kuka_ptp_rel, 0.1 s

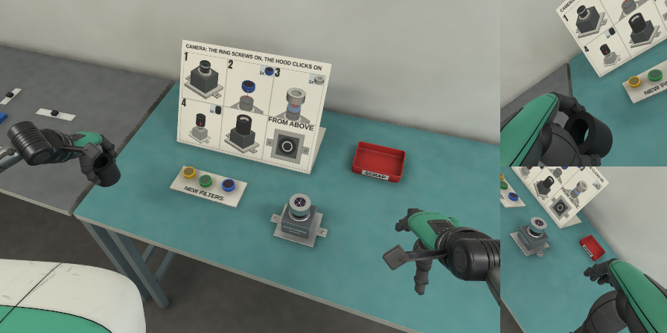R joints 55 136 -56 129 116 -35 -2, 341 -461 1007, 0 0 -100, 100 0 0, 96, tips 15 -12 123, 21 106 124, 4 106 125, -13 107 122, -28 104 102. L joints 99 52 -87 100 67 -64 43, 594 174 972, 0 0 -100, -98 18 0, 49, tips 15 -14 124, 25 -79 125, 7 -77 125, -10 -43 56, -22 -42 51. Torso joints 229. Camera 30 -218 1636, 64 5 -77, 1 -100 -6

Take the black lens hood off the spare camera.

L: PTP_REL {A1 0.00, A2 -0.17, A3 -0.07, A4 0.01, A5 -0.23, A6 -0.20, A7 0.35}
L: GRIP(35.0)
